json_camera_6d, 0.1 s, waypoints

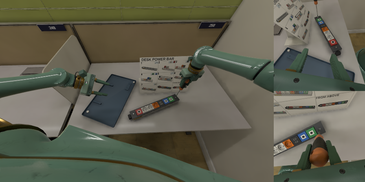R 310 -45 599, 0 58 82, 99 -13 9, 33. L -179 -10 532, 81 24 54, -7 95 -31, 55. Base. Head 16 54. Camera 1425, 0 -58 -81
{"right": {"position": [0.310, -0.045, 0.599], "rotation": [-0.162, -0.804, 0.572, 0.987, -0.132, 0.094], "gripper": 0.033}, "left": {"position": [-0.179, -0.010, 0.532], "rotation": [0.581, -0.219, -0.784, -0.068, 0.947, -0.314], "gripper": 0.055}, "base": [0.000, 0.000, 0.000], "head": [0.275, 0.949]}

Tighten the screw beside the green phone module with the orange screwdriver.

{"right": {"position": [0.312, -0.045, 0.599], "rotation": [-0.732, -0.554, 0.396, 0.681, -0.600, 0.419], "gripper": 0.023}, "left": {"position": [-0.178, -0.010, 0.532], "rotation": [0.579, -0.220, -0.785, -0.065, 0.947, -0.314], "gripper": 0.055}, "base": [0.000, 0.000, 0.000], "head": [0.287, 0.949]}
